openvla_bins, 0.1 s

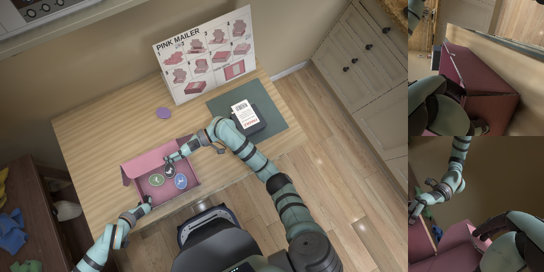R -106 70 907, -69 28 67, -57 37 -73, 69, tips 12 -2 105, 18 78 106, 4 82 105. L -239 260 992, -21 -22 95, -91 40 -11, 3, tips 10 -31 104, 17 -46 104, 0 -47 104. Base. Camera 1940, 0 -27 -96

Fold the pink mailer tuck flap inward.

128 128 130 127 130 132 208 128 128 128 128 128 128 128 128 128 128 128 128 128 128 128 0 128 128 128 128 128 128 128 128 128 128 128 128
